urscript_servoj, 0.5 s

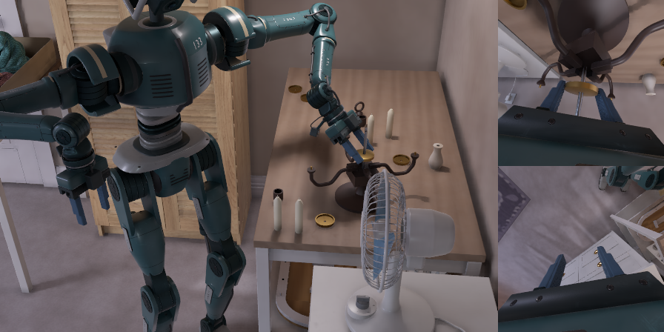R joints 79 95 -73 130 -88 89 -161, 316 -376 1082, 9 2 -100, -29 96 -1, 60. L joints 73 86 -103 128 19 -56 89, 429 397 976, 67 22 -71, -30 95 1, 58. Torso joints 488. Base. Camera 1464 -779 1940, -68 50 -54, 61 79 -3
servoj([1.3725, 1.6562, -1.2817, 2.2767, -1.5323, 1.5486, -2.8113]) # right
rq_move(115) # right
servoj([1.2694, 1.5043, -1.8044, 2.2383, 0.3288, -0.9820, 1.5549]) # left
rq_move(122) # left
set_torso([0.488])
set_base([0.000, 0.000, 0.0000])

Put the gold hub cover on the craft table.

servoj([1.3724, 1.6572, -1.2819, 2.2771, -1.5323, 1.5480, -2.8119]) # right
servoj([1.2839, 1.5197, -1.7859, 2.2559, 0.3622, -0.9938, 1.5259]) # left
rq_move(130) # left
set_base([0.000, 0.000, -0.0001])
